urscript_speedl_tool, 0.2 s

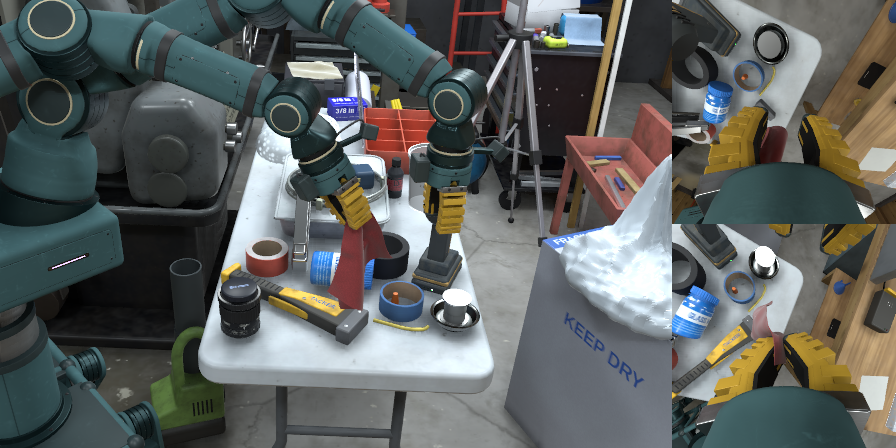R 49 513 898, 49 87 -5, 47 -31 -83, 0. L 187 518 918, 0 100 0, 19 0 -98, 36. Camera 772, 2 51 86, 100 -4 0

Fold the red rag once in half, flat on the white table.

speedl(in_tool([0.000, 0.000, 0.000, 0.00, 0.00, 0.00]), a=5) # right
rq_move(254) # right
speedl(in_tool([0.000, 0.000, 0.000, 0.00, 0.00, 0.00]), a=5) # left
rq_move(154) # left
